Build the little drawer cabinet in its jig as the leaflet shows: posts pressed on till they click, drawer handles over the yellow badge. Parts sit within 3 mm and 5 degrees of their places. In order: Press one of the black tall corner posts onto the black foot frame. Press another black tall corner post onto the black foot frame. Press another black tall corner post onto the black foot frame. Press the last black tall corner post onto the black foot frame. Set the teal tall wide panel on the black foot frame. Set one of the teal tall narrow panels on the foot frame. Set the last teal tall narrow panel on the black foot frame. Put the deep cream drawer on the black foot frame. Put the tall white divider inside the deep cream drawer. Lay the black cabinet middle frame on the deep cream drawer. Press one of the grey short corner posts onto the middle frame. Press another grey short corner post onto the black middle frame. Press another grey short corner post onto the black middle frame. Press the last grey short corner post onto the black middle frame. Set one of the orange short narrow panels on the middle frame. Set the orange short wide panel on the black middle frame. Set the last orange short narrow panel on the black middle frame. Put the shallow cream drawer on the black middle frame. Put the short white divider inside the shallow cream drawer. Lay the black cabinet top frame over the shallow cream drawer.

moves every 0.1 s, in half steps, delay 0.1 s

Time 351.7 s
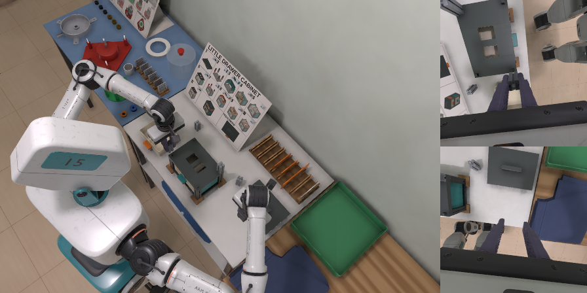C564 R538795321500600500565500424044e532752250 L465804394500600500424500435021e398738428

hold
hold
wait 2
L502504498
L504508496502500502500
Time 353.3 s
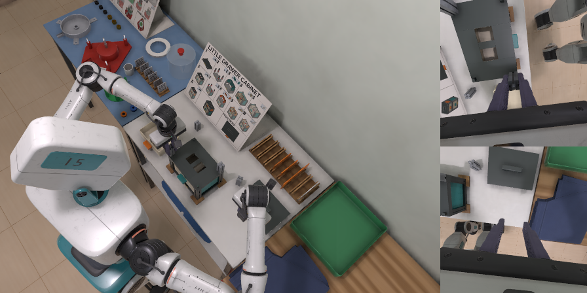C564 R538795321500600500565500424044e532752250 L466810393500600501424500435021e400741428

L500510500
L500510500
L500510500
L500510500
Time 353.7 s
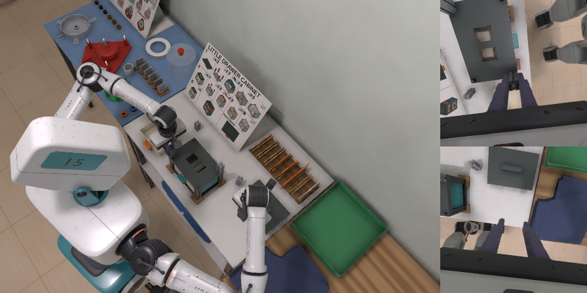C564 R538795321500600500565500424044e532752250 L466812393500600501424500435021e400742428

L500510500
L500510500
L500510500
L500510500
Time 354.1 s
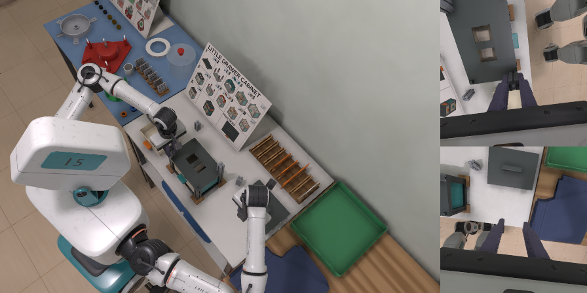C564 R538795321500600500565500424044e532752250 L466814393500600501424500435021e400743428

L500510500
L500508500
hold
hold
hold
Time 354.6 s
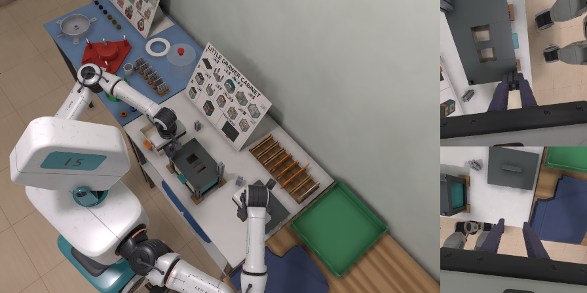C564 R538795321500600500565500424044e532752250 L466815393500600500424500435021e400744428

hold
hold
L500506500500500502523
hold
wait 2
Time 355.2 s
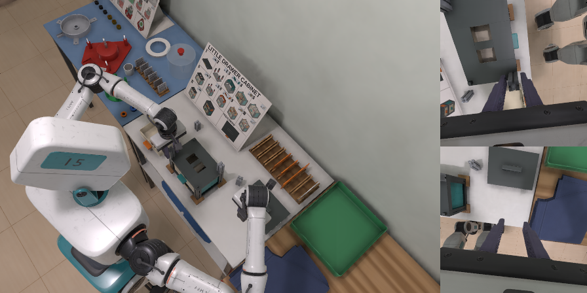C564 R538795321500600500565500424044e532752250 L466816393499600500424500435044e400744428

L500498500
L500496500
L500486500
L500470500e496478496
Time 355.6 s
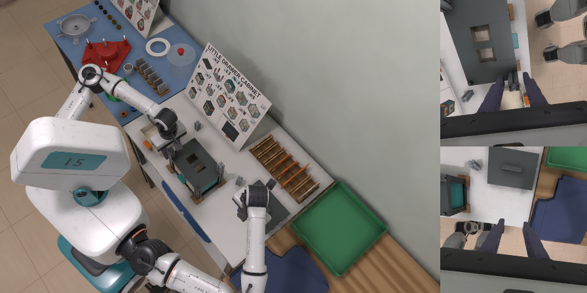C564 R538795321500600500565500424044e532752250 L466814393499600500424499435044e400744428

L500448500
L500434502
L505442512500490500500
L512460525498478498500
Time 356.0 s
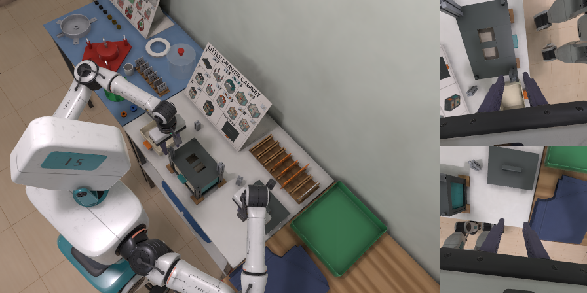C564 R538795321500600500565500424044e532752250 L466803393499600500424500434044e400738427

L520486542495462494500
L528508560495446492500
L538526577495432490500
L543536586495422488500
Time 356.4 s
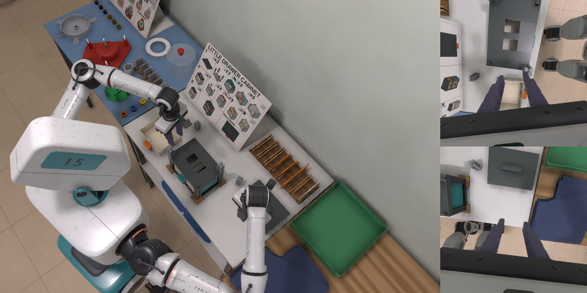C564 R538795321500600500565500424044e532752250 L473802407505600497457500409044e397739428

L545544592497418486500
L545546596500418484500
L543546596502418484500e502516504
L541544594505420485500
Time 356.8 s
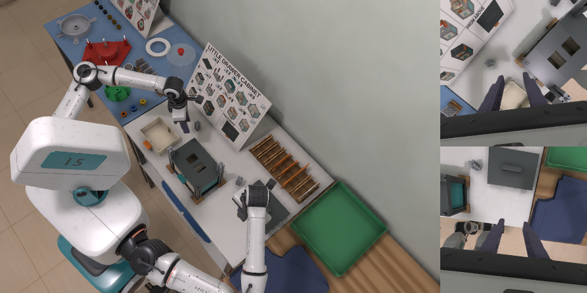C564 R538795321500600500565500424044e532752250 L481811425515599501511499401044e396743430

L538546585507430487500
L531548571507440489500
L523552552505456491500
L515552535505472493500
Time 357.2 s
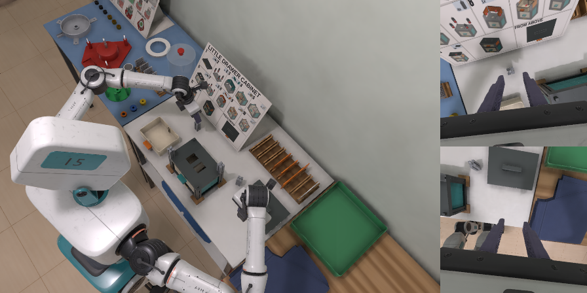C564 R538795321500600500565500424044e532752250 L488821442519597513558500419044e400747429

L508544517504486498500
L502530504
L502514500
hold
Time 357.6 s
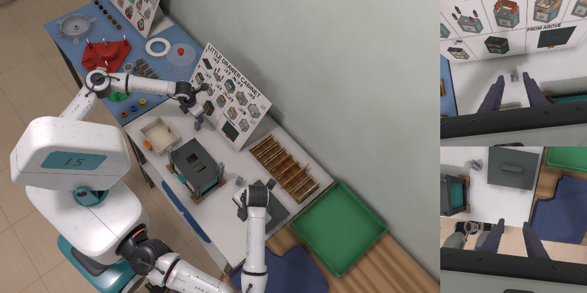C564 R538795321500600500565500424044e532752250 L490830446519597517566500425044e403752429

L500502500
hold
hold
hold
L500508498500502498500
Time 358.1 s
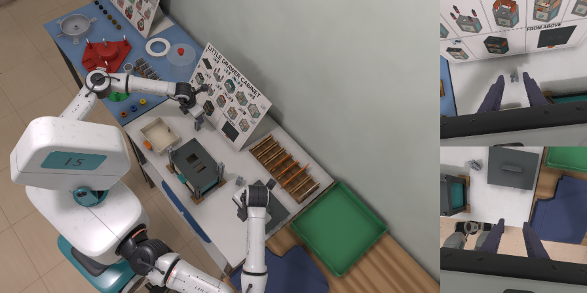C564 R538795321500600500565500424044e532752250 L490830446519597517566500425044e403752429

L500520498
L500536500502502500500
L500544500
L500548500
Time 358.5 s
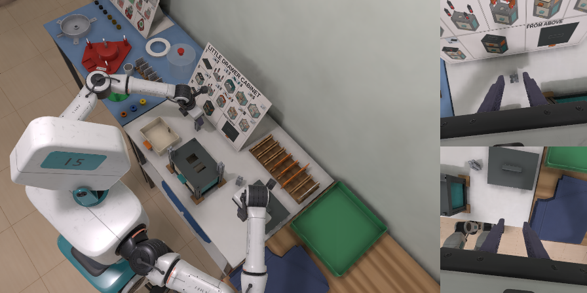C564 R538795321500600500565500424044e532752250 L490834445520596517565500424044e403755429

L500546500
L500538498
L500526500
L500514500
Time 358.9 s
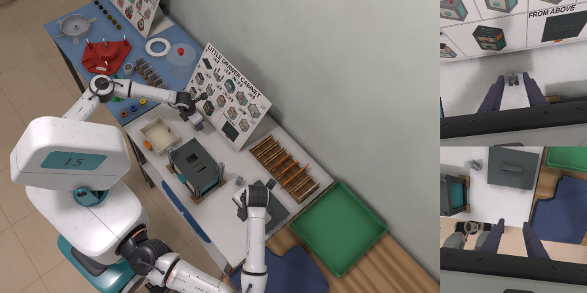C564 R538795321500600500565500424044e532752250 L490844445520596517564500424044e404760429

hold
hold
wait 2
L500498500500500500460
L500498500500500500460
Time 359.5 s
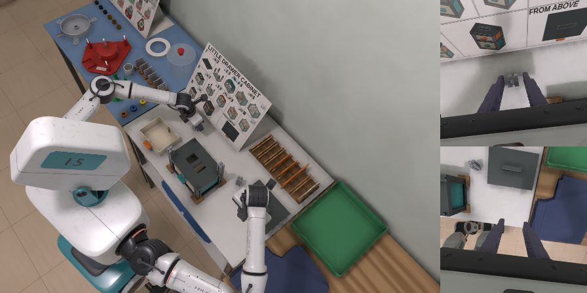C564 R538795321500600500565500424044e532752250 L490846445520596517564500424044e404761429

L500500500500500500460
hold
L500500500500500500460
L500500500498500500479
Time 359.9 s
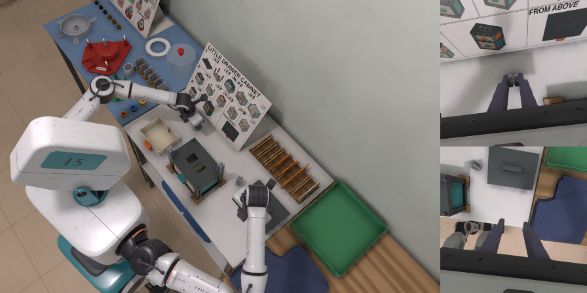C564 R538795321500600500565500424044e532752250 L490846445520596517564500424021e404761429

hold
hold
hold
hold
L500486500
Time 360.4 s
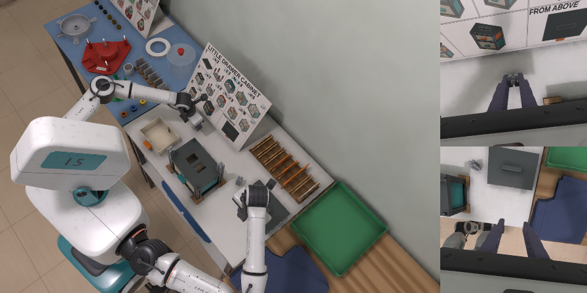C564 R538795321500600500565500424044e532752250 L490846445520597516564500424021e404761429

L500466500
L499438492
L500416478
L498402456500500500500e490436497
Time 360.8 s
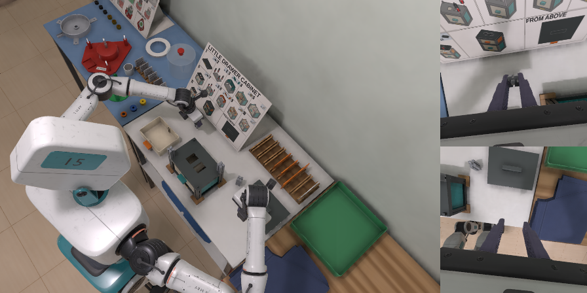C564 R538795321500600500565500424044e532752250 L490833443520596517564500423021e402754429

L496398434
L494400420
L494406416
L494418422
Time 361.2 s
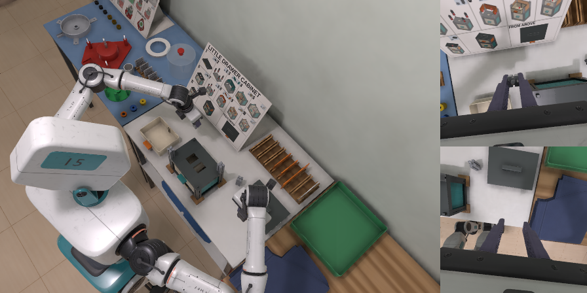C564 R538795321500600500565500424044e532752250 L489811427521596517564500423021e401740427

L497434428
L498464440
L498492456
L500512476500500500500
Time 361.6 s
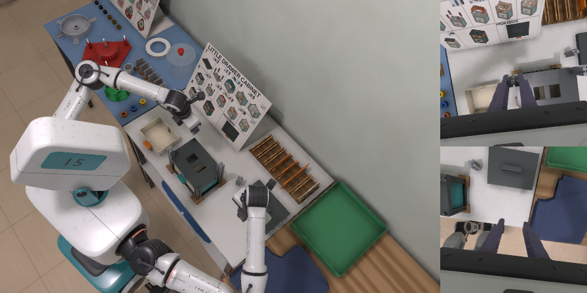C564 R538795320500600500565500424044e532752250 L488802415520596517564500423021e402734424

L501522492
L500518498
L500506500
hold
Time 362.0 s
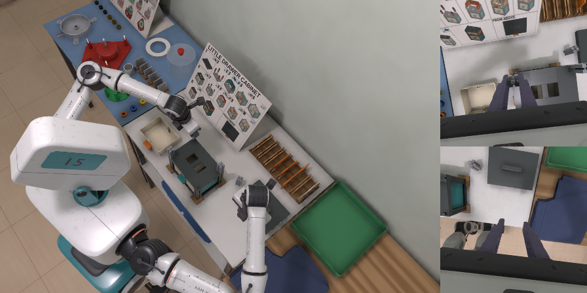C564 R538795321500600500565500424044e532752250 L488805413520596517564500423021e403735424

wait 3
L500502502500498500500
L500506502
L500510500
L500512500
L500512500
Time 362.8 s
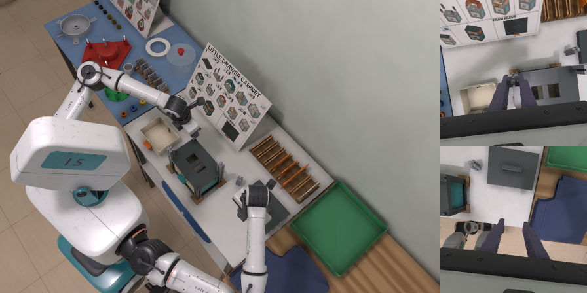C564 R538795321500600500565500424044e532752250 L488806413520596517565500424021e403736424

L500512498
L500510498
L500510500
L500510500
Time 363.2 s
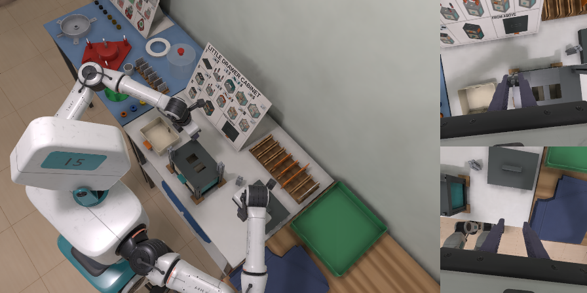C564 R538795321500600500565500424044e532752250 L488809413520596517565500424021e403737425

L500510500
L500512500
L500512500
L500512500
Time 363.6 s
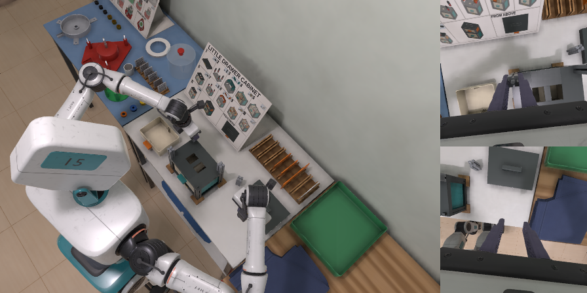C564 R538795321500600500565500424044e532752250 L488811413520596517565500424021e404738425

L500510500
L500510500
L500512500
L500512500
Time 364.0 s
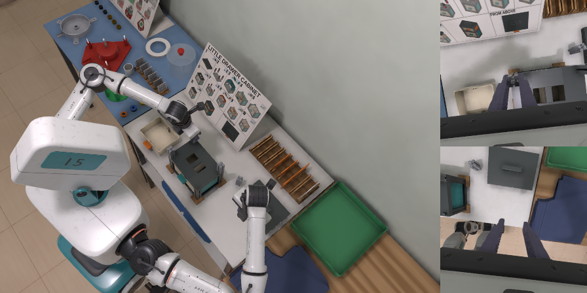C564 R538795321500600500565500424044e532752250 L488814413520596517565500424021e404739425

L500512500
hold
hold
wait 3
R501504510500506500500 L500510500500500500523
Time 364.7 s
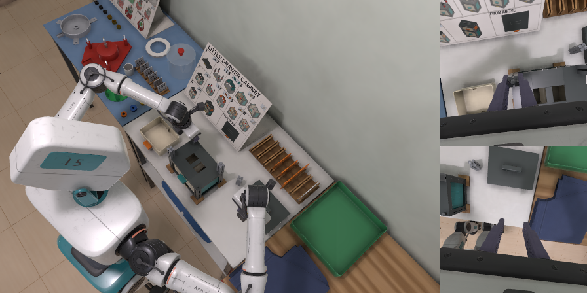C564 R538795320500600500565500424044e532752250 L488814413520596517565500424021e404740425

R500510524500514500500
R502518540500524500500
R502526558500536500500 L502504502
R500536578500548500500e520482562
